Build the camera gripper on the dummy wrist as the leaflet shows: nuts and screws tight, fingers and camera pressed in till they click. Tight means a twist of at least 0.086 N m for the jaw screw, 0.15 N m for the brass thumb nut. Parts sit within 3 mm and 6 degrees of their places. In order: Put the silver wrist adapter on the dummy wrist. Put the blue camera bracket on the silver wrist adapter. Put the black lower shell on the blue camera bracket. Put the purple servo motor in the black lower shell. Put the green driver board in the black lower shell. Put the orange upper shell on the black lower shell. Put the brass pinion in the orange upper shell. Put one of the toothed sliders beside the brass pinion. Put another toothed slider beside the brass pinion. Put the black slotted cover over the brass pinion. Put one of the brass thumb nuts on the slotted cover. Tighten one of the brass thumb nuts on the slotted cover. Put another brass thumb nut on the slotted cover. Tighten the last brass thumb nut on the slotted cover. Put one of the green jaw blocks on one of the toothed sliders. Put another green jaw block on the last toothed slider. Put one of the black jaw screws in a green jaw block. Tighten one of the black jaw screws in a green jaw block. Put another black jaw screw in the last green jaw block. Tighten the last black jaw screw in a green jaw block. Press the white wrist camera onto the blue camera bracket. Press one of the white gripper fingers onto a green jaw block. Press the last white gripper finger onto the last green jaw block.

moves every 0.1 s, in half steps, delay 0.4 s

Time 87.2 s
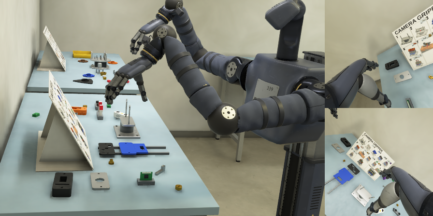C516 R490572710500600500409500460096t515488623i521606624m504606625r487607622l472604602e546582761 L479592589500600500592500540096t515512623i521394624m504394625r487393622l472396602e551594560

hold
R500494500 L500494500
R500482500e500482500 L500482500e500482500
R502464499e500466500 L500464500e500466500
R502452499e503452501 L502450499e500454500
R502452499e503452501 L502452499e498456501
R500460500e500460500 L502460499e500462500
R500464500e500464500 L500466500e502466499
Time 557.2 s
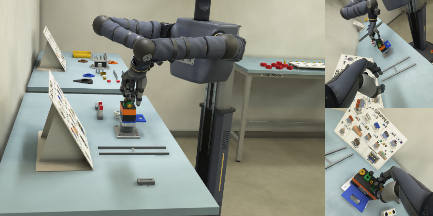C516 R474624725500600500407500464009t514535624i524558625m506559625r490543556l478542551e433556779 L485605635500600500530500405026t514474624i524433625m506433625r490460566l478461560e557553647

R498498501500494500500t500497500i500504500m500504500
R498496501500486500500t500496500i500505500m500504500
R498492501500468500500t500496500i500505500r500498504l500499504e492480527
R500490500500446500500l500499503e481474552
R501490502500418500500t501499500r500498507l501498506e474476583
R499492503500398500500r500499504l500500503e469482611
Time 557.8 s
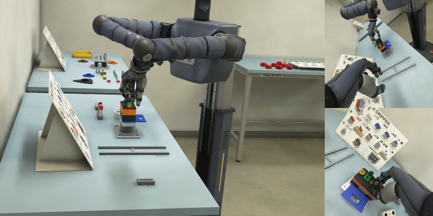C516 R474624725500600500408500461015t514531624i524561625m506562626r490543556l478542551e433556779 L485605635500600500530500405026t514474624i524433625m506433625r490460566l478461560e557554647

R499494503499392498500r500500504l500500503e476486617
R499498503499394498500r500500502l500500502
R498500501499402498500r500500502e497476573
R500500500499412498500r500500502e508454538
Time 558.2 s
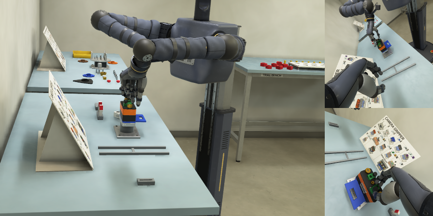C516 R474622725500600501436501423021t515528624i524565625m506565626r490541561l478540556e430551789 L485605635500600500530500405026t514474624i524433625m506433625r490460566l478461560e557554647

R499498498497426499500l500500501
R499498498497438499500r500499501
R499498498499446498500
R497500499499446498500l501499501e492530501
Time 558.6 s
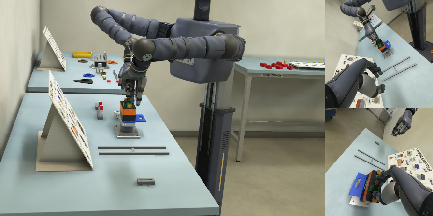C516 R473622726499600502505502400021t515528624i524565625m506565626r490541564l478540558e426547809 L485604635500600500530500405026t514474624i524433625m506433625r490460566l478461560e557554647

R499500498499438498500e482578503
R500500500500428500500
R498500501500412500500
R500500500500398500500
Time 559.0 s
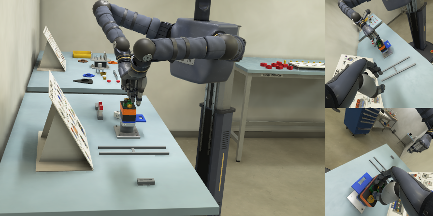C516 R473621725499600500549501413021t515528624i524565625m506565626r490540566l478540559e428540810 L485605635500600500530500405026t514474624i524433625m506433625r490460566l478461560e557554647

R502500499502390499500
R501500497500386500500e517524403
R501500497500384500500
R501500497501386502500e532502402
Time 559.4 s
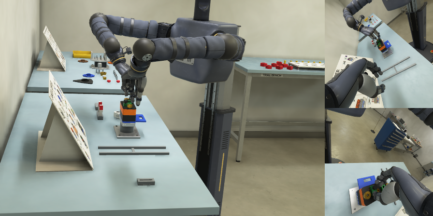C516 R473622725500600500588500453021t515528624i524565625m506565626r490540566l479539560e425556808 L485604635500600500530500405026t514474624i524433625m506433625r490460566l478461560e557554647

R502502499501392502500e537486408
R502504499501400502500e537480419
R500506500502416504500
R498510501502434504500
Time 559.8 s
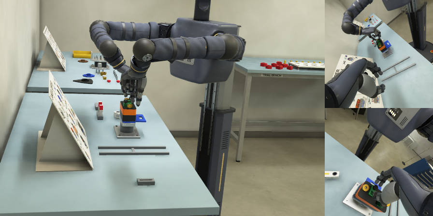C516 R473621725501600499594499534021t515528624i524565625m506565626r490540566l479539560e428563790 L485605635500600500530500405026t514474624i524433625m506433625r490460566l478461560e557554647

R499514503501454502500
R499508498499472503500
R499504498499486503500
R500502500500494500500
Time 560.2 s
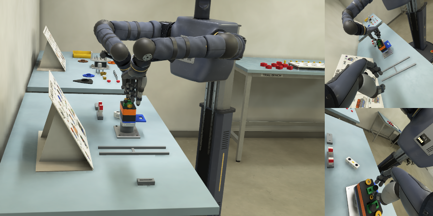C516 R474622725501600500552500585021t515528624i524565625m506565626r490540566l479539560e436561774 L485604635500600500530500405026t514474624i524433625m506433625r490460566l478461560e557552646

hold
hold
Rt500501500i500499500m500498500
Rt500505500i500495500m500494500
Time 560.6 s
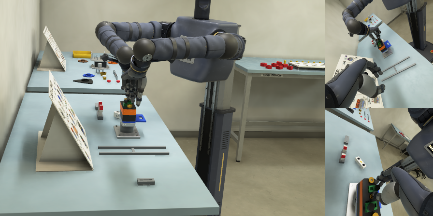C516 R473624724500600500535500594021t515528624i524565625m506565626r490540566l479539560e438562769 L485605635500600500530500405026t514474624i524433625m506433625r490460566l478461560e557553646

hold
Rt500505500i500495500m500494500
Rt500505500i500494500m500499499
R500500500500502500500t500502500i500494500
R500500500500508500500t500504499i499498499m500496498
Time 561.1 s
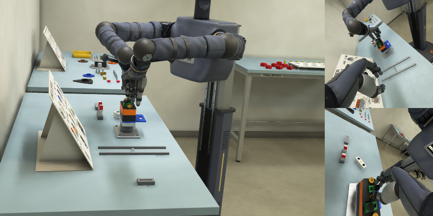C516 R474624725500600500535500594016t515531624i524562626m506561626r490540566l479539560e438562769 L485605635500600500530500405026t514474624i524433625m506433625r490460566l478461560e557553646

R500500500500526500500t501509497i499497498m500493498r500500497l500500498
R498500501500550500500t501510497i499497498m500493498l501500497
R498500501500578500500t501511497i499495498m500493498r500500497e471504549
R499500503500602500500i499494498r500500497l501501497
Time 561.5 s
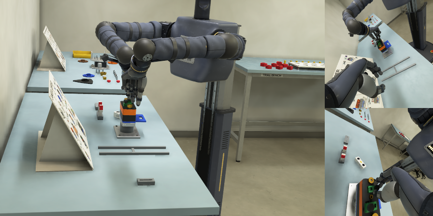C516 R474624725500600500536500593011t515533625i525558626m506560625r490540566l479539560e438562769 L485605635500600500530500405026t514474624i524433625m506433625r490460566l478461560e557553646

R497500503500612500500t502512496i498493498m500492497r500500497e461500586
R497500503500616500500t502514496r500500497l500500498
R499500503498616501500t502514495m500491496r500500497l500500498
R499500503498614501500l500500498e477484599
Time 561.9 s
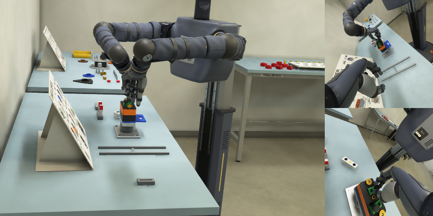C516 R474624724500600500572500569009t515535624i524559625m506559626r490540563l479539557e435563775 L485605635500600500530500405026t514474624i524433625m506433625r490460566l478461560e557553646

R499500503500610500500r500501498l500501498
R498500501497606499500i499492497r500501498l500501498e493456575
R498500501497594499500
R500498500497580499500e506434528
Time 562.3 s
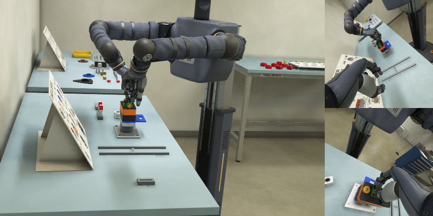C516 R474624725499600500600501492009t515535624i524559626m507559626r490540559l479540554e427563794 L485605635500600500530500405026t514474624i524433625m506433625r490460566l478461560e557553646

R500498500498566501500t502514495r499501499l500501499
R500498500500556500500e515428494
R501500502500554500500
R501500502500554500500t502512496i498495498m499493497r500502499
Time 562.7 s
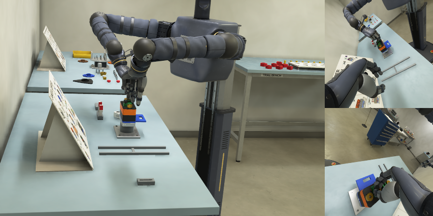C516 R473624725500600501569500427008t515535624i525558625m507558626r491540557l479541552e425555809 L485604635500600500530500405026t514474624i524433625m506433625r490460566l478461560e557553646

R501500502500560500500t502511497
R500500500500574500500t502510497i498496499m499494498
R500500500500590500500t502511496i499495498
R501500497500602500500t501513496i499493498m500493497e502534429
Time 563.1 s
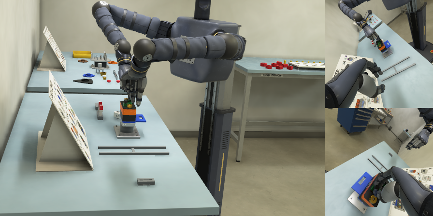C516 R474624725500600500533500405008t515535624i525558625m507558626r490541556l478542551e427542810 L485605635500600500530500405026t514474624i524433625m506433625r490460566l478461560e557553646

R501500497501608502500t501514495m500492496
R501498497501604502500e523518390
R501498497501592502500
R500500500501574502500
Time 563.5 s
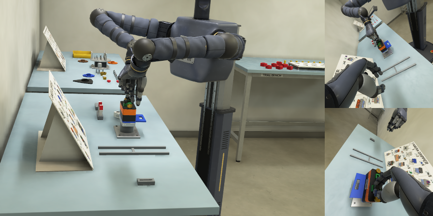C516 R474624726501600500475501403009t516535624i524559625m506558626r490543556l478542551e426551807 L485604635500600500530500405026t514474624i524433625m506433625r490460566l478461560e557553646

R500500500501554502500e523508442
R500500500501536502500
R500500500500520500500t502513496m499493497e512488477
R500500500502510499500t502510497i498495498m500494498
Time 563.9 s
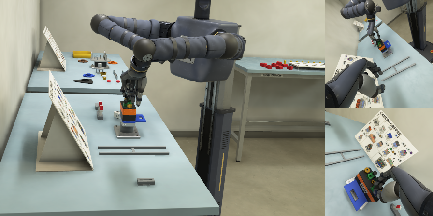C516 R474624725500600500418500443008t515535624i524558625m506558626r490543556l478542551e430555787 L485605635500600500530500405026t514474624i524433625m506433625r490460566l478461560e557553646

hold
hold
Rt501508498i499496499m500496498
Rt500503499i500499499m500498499
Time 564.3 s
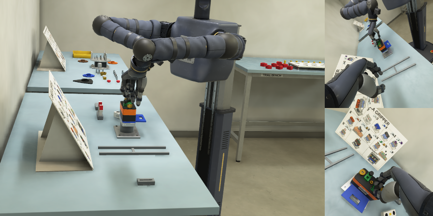C516 R474624725500600499407500463008t515535624i524558625m506558626r490543556l478542551e433556779 L485604635500600500530500405026t514474624i524433625m506433625r490460566l478461560e557553646

R500500500500498500500t500499500i500501500m500501500
Rt500498500i500502500m500502500
R498498501500494500500t500497500i500503500m500503500
R498494501500486500500t500496500i500504500m500504500
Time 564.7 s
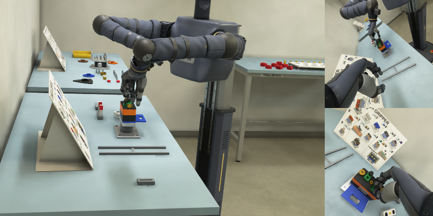C516 R474624725500600500407500464009t516534624i524559626m507558626r490543556l478542551e434555778 L485605635500600500530500405026t514474624i524433625m506433625r490460566l478461560e557553646

R499492503500468500500t500496500i500504500m500506500r500498504l500499504
R499490503500446500500t500498500m500504499r500499504l500499503
R499490503500418500500r500498507l501498506e472474586
R499492503499398498500l500499503e473474609
